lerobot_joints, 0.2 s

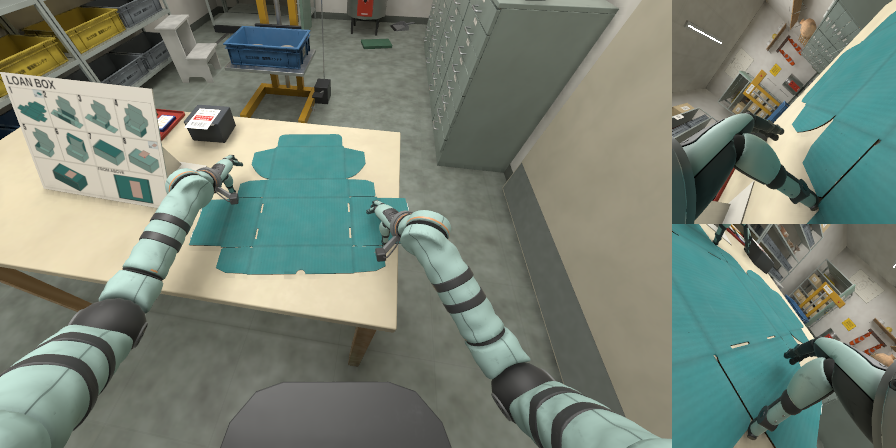R joints 24 15 -19 107 32 -77 35, 534 -105 800, 22 7 -97, 92 31 23, 81, tips 13 -13 102, 18 89 104, 3 90 105. L joints 41 28 -9 69 34 -42 20, 699 292 810, 41 -3 -91, -91 7 -41, 81, tips 13 9 104, 18 -89 104, 3 -90 105. Torso joints 220. Base. Head 0 45. Camera 152 3 1334, 59 0 -81, 0 -100 0
{"right_j1.pos": 24.4, "right_j2.pos": 14.8, "right_j3.pos": -19.0, "right_j4.pos": 106.6, "right_j5.pos": 31.6, "right_j6.pos": -76.9, "right_j7.pos": 34.6, "right_grip.pos": 100, "right_thumb_x.pos": 12.8, "right_thumb_y.pos": -12.6, "right_thumb_z.pos": 102.5, "right_index_x.pos": 17.8, "right_index_y.pos": 89.0, "right_index_z.pos": 104.3, "right_middle_x.pos": 3.4, "right_middle_y.pos": 89.5, "right_middle_z.pos": 105.2, "left_j1.pos": 40.5, "left_j2.pos": 27.9, "left_j3.pos": -9.1, "left_j4.pos": 69.1, "left_j5.pos": 34.4, "left_j6.pos": -42.4, "left_j7.pos": 19.6, "left_grip.pos": 100, "left_thumb_x.pos": 13.0, "left_thumb_y.pos": 9.1, "left_thumb_z.pos": 103.7, "left_index_x.pos": 17.8, "left_index_y.pos": -89.1, "left_index_z.pos": 104.3, "left_middle_x.pos": 3.4, "left_middle_y.pos": -89.5, "left_middle_z.pos": 105.2, "t1.pos": 220.1, "forward.pos": 0.0, "left.pos": 0.0, "turn_left.pos": 0.0, "pan.pos": -0.1, "tilt.pos": 44.8}

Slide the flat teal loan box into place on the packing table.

{"right_j1.pos": 24.3, "right_j2.pos": 14.8, "right_j3.pos": -19.0, "right_j4.pos": 106.5, "right_j5.pos": 31.3, "right_j6.pos": -76.5, "right_j7.pos": 34.6, "right_grip.pos": 100, "right_thumb_x.pos": 16.0, "right_thumb_y.pos": -9.3, "right_thumb_z.pos": 103.6, "right_index_x.pos": 17.8, "right_index_y.pos": 89.0, "right_index_z.pos": 104.3, "right_middle_x.pos": 3.4, "right_middle_y.pos": 89.4, "right_middle_z.pos": 105.3, "left_j1.pos": 40.6, "left_j2.pos": 27.8, "left_j3.pos": -9.2, "left_j4.pos": 68.9, "left_j5.pos": 34.3, "left_j6.pos": -42.3, "left_j7.pos": 19.6, "left_grip.pos": 100, "left_thumb_x.pos": 16.8, "left_thumb_y.pos": 12.1, "left_thumb_z.pos": 103.3, "left_index_x.pos": 17.8, "left_index_y.pos": -89.0, "left_index_z.pos": 104.3, "left_middle_x.pos": 3.4, "left_middle_y.pos": -89.5, "left_middle_z.pos": 105.3, "t1.pos": 219.9, "forward.pos": 0.9, "left.pos": -21.5, "turn_left.pos": 1.8, "pan.pos": -0.1, "tilt.pos": 44.8}
